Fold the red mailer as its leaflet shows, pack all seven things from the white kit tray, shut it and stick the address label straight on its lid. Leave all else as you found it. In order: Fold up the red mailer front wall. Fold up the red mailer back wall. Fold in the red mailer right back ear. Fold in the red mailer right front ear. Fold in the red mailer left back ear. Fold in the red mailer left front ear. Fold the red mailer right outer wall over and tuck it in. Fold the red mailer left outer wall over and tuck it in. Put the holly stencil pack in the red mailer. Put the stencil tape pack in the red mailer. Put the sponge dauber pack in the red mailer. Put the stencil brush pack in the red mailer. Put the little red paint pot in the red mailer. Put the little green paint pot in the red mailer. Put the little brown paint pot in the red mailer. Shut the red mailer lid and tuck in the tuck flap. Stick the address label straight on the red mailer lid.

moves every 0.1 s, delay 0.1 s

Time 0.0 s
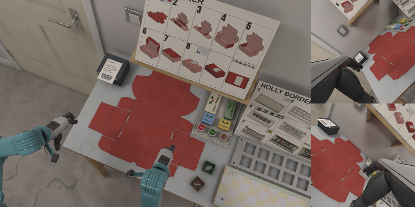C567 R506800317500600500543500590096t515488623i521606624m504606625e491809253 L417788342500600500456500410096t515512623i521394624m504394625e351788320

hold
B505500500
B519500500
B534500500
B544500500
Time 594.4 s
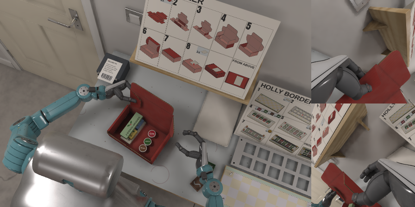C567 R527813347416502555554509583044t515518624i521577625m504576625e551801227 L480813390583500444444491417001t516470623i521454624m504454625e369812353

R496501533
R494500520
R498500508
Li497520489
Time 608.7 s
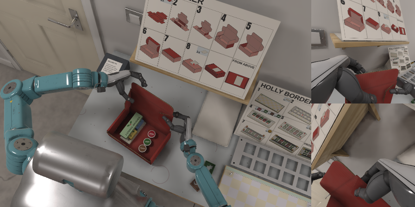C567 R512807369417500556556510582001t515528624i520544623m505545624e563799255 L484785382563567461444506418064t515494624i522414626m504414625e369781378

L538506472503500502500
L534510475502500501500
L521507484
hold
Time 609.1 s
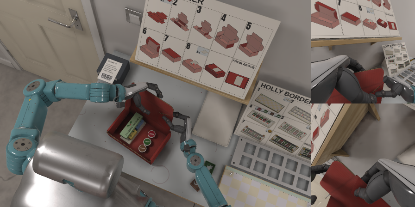C567 R512807369417500556556510582001t515528624i520544623m505545624e563799255 L499787371561571465444507418064t515493624i522414626m504414625e388785381

hold
hold
hold
L498499496
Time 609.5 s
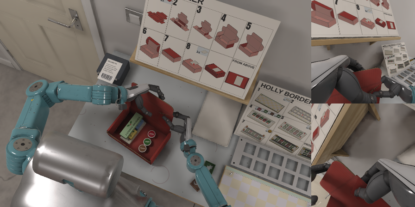C567 R512807369417500556556510582001t515528624i520544623m505545624e563799255 L500787371561571465444508418064t515493624i522414626m504414625e390786381

L496498491501500499500
L494498490e496498500
L494498491i499500500
L494497491
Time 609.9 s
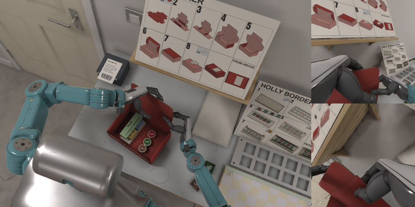C567 R512807369417500556556510582001t515528624i520544623m505544624e563799255 L498787368562571466444509418065t515493624i522413626m504413625e389786381

L493498490
L492499488i500503500
Ri497475484m501487491 L492500488m500503500
L495501491m500505500
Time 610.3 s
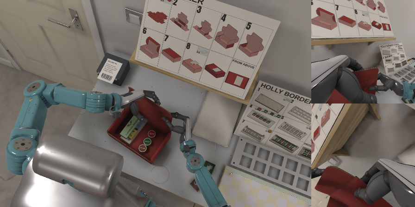C567 R511807368417500555555510583001t514527624i520542623m505544624e563799255 L495786363562571466444509417067t515493624i521411625m504410625e388787380

Li500505500
Lm500506500
Li501505500m500507500
Lm500508499
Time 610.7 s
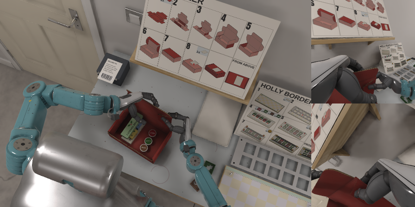C567 R511807368417500555555510583001t513526624i520542622m504544624e563799255 L494786362562571466444509417067t515493624i521412625m504410626e387787380

Ri497478485m501486490 L499500498i501506500
R503504503 L496500497m500508499
L494501494i500505500
L493503492m500508499
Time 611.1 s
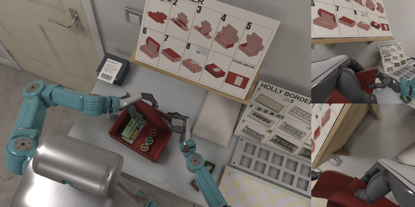C567 R511807368417500555555510583001t513526624i520541622m505544624e563799255 L493786361562571466444509418065t515493624i522414625m504412625e387787380

L493506490
L493508490i499503500
L494507492m500508499
Rt508540483i497479486m501483488 L497505496
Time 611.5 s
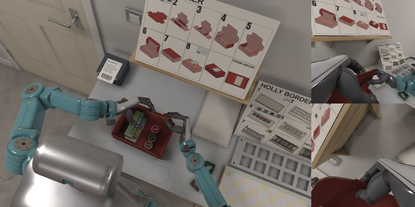C567 R511808369417500555555510583001t509527624i520541622m505546625e563799255 L490788358562570466444510418064t515493624i521416625m504413625e385789379

L499503498i500501500
Rt511539483i497480487
Li499500500
L500502501500500501500t500496501i500501500m500504500
R502500504501499500500 L506503512503498504500t500490500m500501500
R501500507501497499500 L512503523505495508500t500487500i500501500
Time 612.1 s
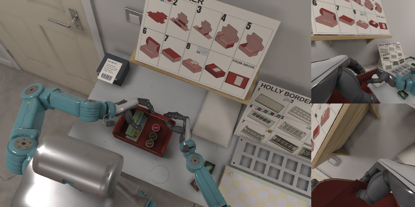C567 R511808369417501555555510583001t509527623i520540622m505547626e562799255 L490789357562571466444510418063t515493624i521416625m504414625e384790378

R502499509502495499500t512539483m501481487 L515503528507493509500t500489500m499500500
R502499510502494499500 L514503528507493509500t500498500e521486508
R503499510502494499500 L511502525507493508500t500494499i500508500m500505500
R504499511503494498500 L510502522508493508500t500501500i500502500m500502500
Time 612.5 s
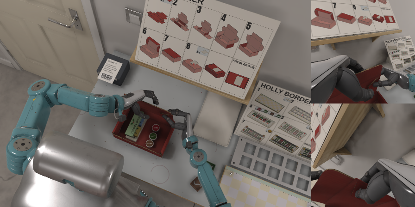C567 R512807372413500549549507587001t511527624i520542622m505546625e561802258 L495790368556580478450511414050t515480624i521417625m504414625e392785381

R504499512503495498500 L509504520508494509500t500498500i500506500m500507500
R504499511502496499500 L508504519508494509500t500498500i500505500m500511500
R503500510501496499500t508540482i497478485m501485489 L505504517507493508500m500512500
R503500508 L503504514507494507500i500505500m500505500
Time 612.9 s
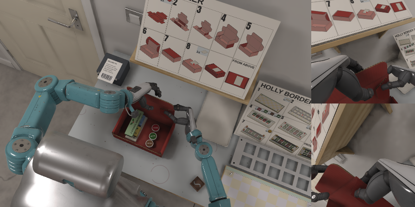C567 R513807376409500542542503591001t514527624i520542623m505544624e558804263 L499792378547588492456515411041t515479624i521423625m504422625e400781383

R502500504501499500500 L502502508505496505500t500498500i500505500m500504500
R501500501 L501501503t500493499i500506499m500503499
Lt502478494i500514496m500509497
Lt500501500i500501500m500501500
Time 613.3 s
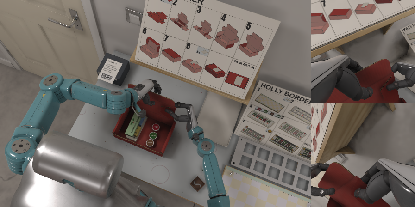C567 R514807378408500539539502592001t514527624i520543623m505543624e557805265 L500793382540592500461518410030t515475624i521430625m504430625e405779383

Lt500494499i500506499m500503500
Rt507539483i497478486 L499500500501500499500t499506503i500498502m500502502
R500502500 L498500499502499499500i500501501
R500503500 L498500499504499498500t499501501i500501501m500504500
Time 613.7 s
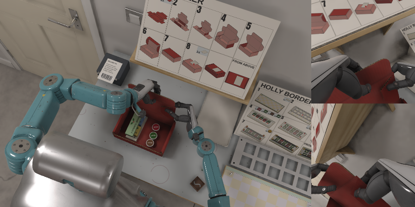C567 R514807378408500540540502592001t514527624i520543623m505543624e557805265 L499793382541591501461518410016t516467623i521437624m504434625e404779383

Rt506538484m501487490 L499500499506500498500t500497501i500504501m500505500
L500501499507500497500i500504500m500505500
L500501499508500496500t500496500i500505500m500505500
L499501499509500496500t500495500i500506500m500505500e496502500
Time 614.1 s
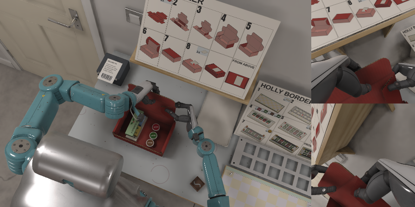C567 R514807378408500540540502592001t515527624i520543623m505543624e557806265 L499793381544590508462527411013t515467625i521439626m504440625e404780383

L499501499510500496500t500495500i500505500m500505500
L499501498511500495500t500496500i500506500m500505500
L499502497512500495500t500495500i500506500m500505500
L499502497513500495500t500493498i500505498m500502499
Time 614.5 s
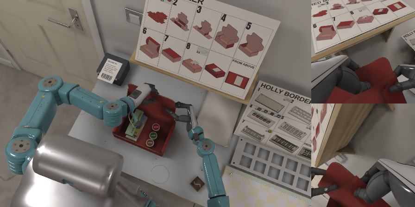C567 R514807378408500540540502592001t515527624i520543623m505543624e557806265 L499793381549584521464542416002t515463625i521444626m504446626e402782383

Rt506537484i497479486m501487491 L499503497514500494500t502478491i499514493m500505496
L499503498512500494500t504465481i498521488m501509494
Lt505463479i498523487m501510494
Li498524488m501511495
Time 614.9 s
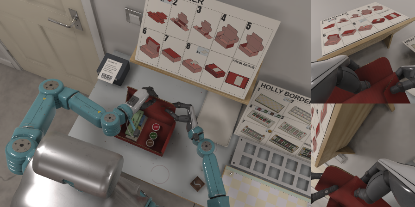C567 R514807378408500540540502592001t515527624i520543623m505543624e557806265 L498793380555575535468559426000t516460624i521447625m504448624e400785381

L501499501501500500500
Lm500511494e501496502
hold
L500500501
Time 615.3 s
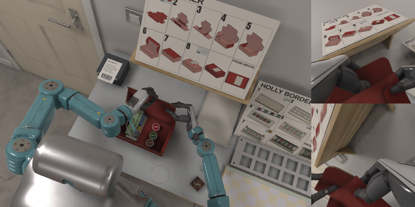C567 R514807378408500540540502592001t515527624i520543623m505544624e557806265 L498793380556575536468560426000t516460624i520447625m504449625e400785381

L500500501502500499500
L499502500508499496500
L498504498514499494500
L498505497518499493500
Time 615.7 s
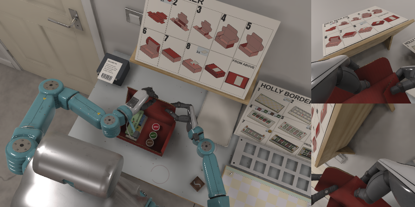C567 R514807378408500540540502592001t515527624i520543623m505544624e557806265 L498794380557572539469563429000t515460624i520448625m502449624e400786381

L498505497519500492500e497510495
L498506497519500492500
L499506498518500492500
L499506498518499492500t504465480i499523487
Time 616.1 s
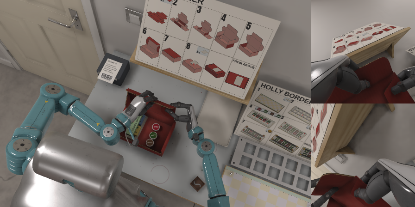C567 R514807378408500540540502592001t515527624i520543623m505544624e557806265 L498794379564553555477582447000t516460624i520447625m502449624e399790379

L499506498518499492500e501508495
Rt505537485i497479487m501488491 L499507498519500492500
L499507499518500492500
L499507499517500492500
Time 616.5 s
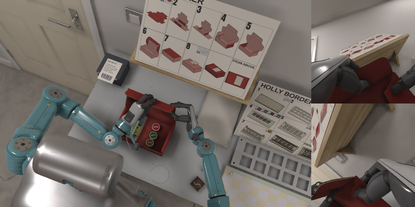C567 R514807378408500540540502592001t515527624i521543623m505544624e557806265 L497795378569530566487595470000t516459624i520447625m502449624e399794377

L499506499516500493500t503466481e506504496
L500504500510500496500
hold
hold
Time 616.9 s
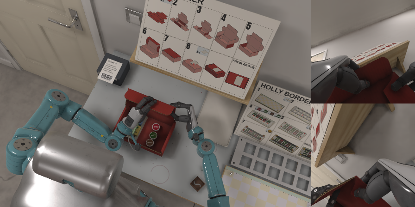C567 R514807378408500540540502592001t515527624i521543623m505544624e557806265 L497797377571510570495599490000t516459623i520447625m502449624e400795375

L500501501t501474487i499519491m503510495
Lt500491497i500507498m501503499
Lt500501500i500499500m500499500
Lt500501500
Lt500501499i499499499m499498499
Lt500502499i500499499m499498499
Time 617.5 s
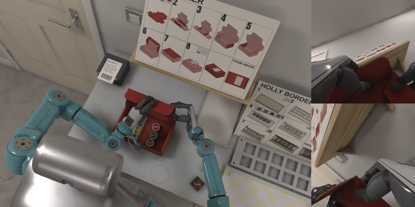C567 R514807378408500540540502592001t515527624i521543623m505544624e557806265 L497797377571510570496599490001t516461624i521444626m501447625e400795375

Lt500506500i500495500m499493500
Lt499512501i500490500m500489501
Lt499509501i500490500m502490501
Li501492499
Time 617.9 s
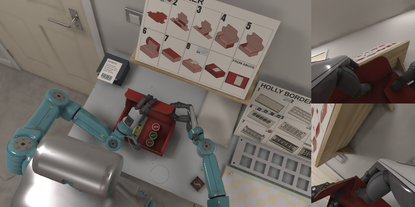C567 R514807378408500540540502592001t515527624i521543623m505544624e557806265 L497797378571510570496599490017t515469624i520436625m501438625e400795375

Lt500501500m503498500
Li501499500
L500500499499500500500i500501500
L499497496494502502500i500502500
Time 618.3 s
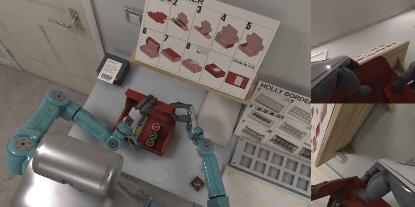C567 R514807378408500540540502592001t515527624i521543623m505544624e557806265 L497797378571510570496599490025t515472624i521429625m504434625e400795375

L497493492488504504500i500504500
L496490490485505505500
Rt504536485i497478486m501488492 L496490490484506505500i500504500
L497489492484507504500e492489507
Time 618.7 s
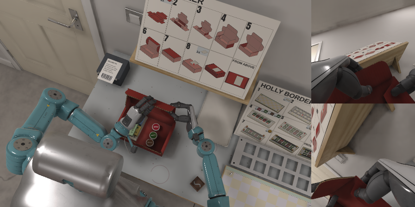C567 R514807378408500540540502592001t515527624i521543623m505544624e557806265 L496794374573526563489596473023t515472624i521432625m504434625e397794376

L498487492485507503500i500503500
L498486494485507503500i500503500
L499485496484507503500i500503500
L500484500484507502500i500503500
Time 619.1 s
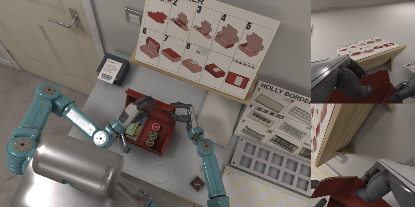C567 R514807378408500539539502592001t514527624i520543623m505544624e557806265 L495789370577543547481586454022t515472624i521434625m504434625e394790379

L502481503484507501500e492479510
Re503497501 L503480507484507501500i500501500
L505481510484507501500i500499500
L506487513483506501500
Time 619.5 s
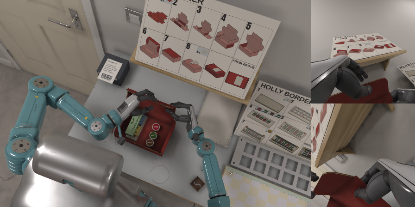C567 R514807378408500540540502592001t514527624i520543623m505544624e557805265 L496782371580553527473573437021t515472624i521436625m504434625e390782383

L507491515483505500500
L508495517483505500500
L508497517484505500500
L505498512490503500500
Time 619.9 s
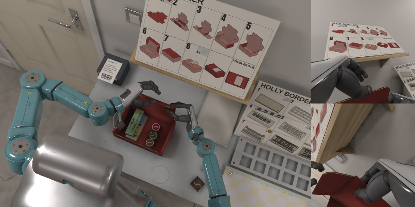C567 R514807378408500540540502592001t515527624i520543623m505544624e558805265 L500779377581558507467555423022t515472624i521435625m504434625e387775385

hold
hold
L500500500500500500500
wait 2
L503508505494501501500e499497501
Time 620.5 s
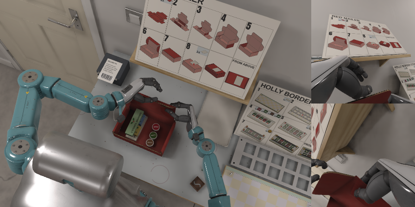C567 R514807378408500540540502592001t514527624i520543623m505544624e558805265 L500778378582558502466551421022t515472624i521435625m504434625e385774385

L505515509488501502500
L503515505486501503500
L500513497488501504500
L498514493490500506500
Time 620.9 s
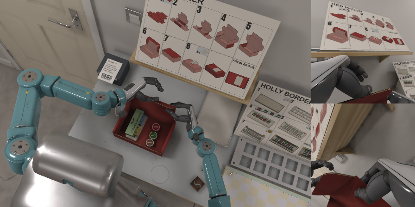C567 R514807378408500540540502592001t515527624i520543623m505544624e558805265 L502782380580559493464539415021t516471624i521435625m504434625e385773385

L498516492492499506500
L498516493493499506500t498501501
L498516495494499505500e503499500
L499516497496500505500t497503501
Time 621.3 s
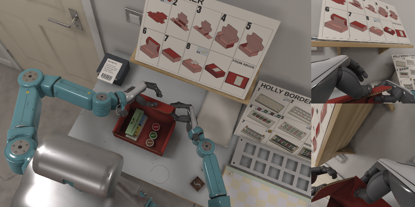C567 R514807378408500539539502592001t514527624i520543623m505544624e558805265 L501788377575564485462525411020t517470624i521435625m504434625e386773385

L500516498497500504500
L501516500497500504500t495505501
L501514501498499504500t494506501
L501510501
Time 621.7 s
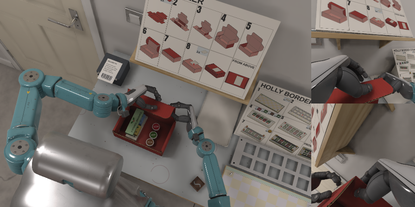C567 R514807378408500540540502592001t514527624i520543623m505544624e557805265 L500794376572567482461517410019t518469624i521435625m504434625e387773385

Lt494505500
Lt494505500
Lt493504500m499499502
Lt493504500
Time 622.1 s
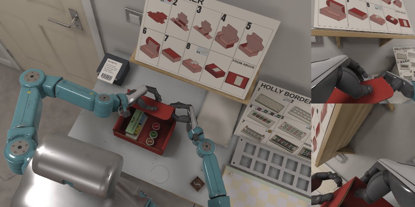C567 R514807378408500540540502592001t514527624i520543623m504544624e557805265 L500795376571568482461517409021t517472625i521435625m505436624e387773385

hold
Lm499498502
Lt494503500m499497502
Lt494503500
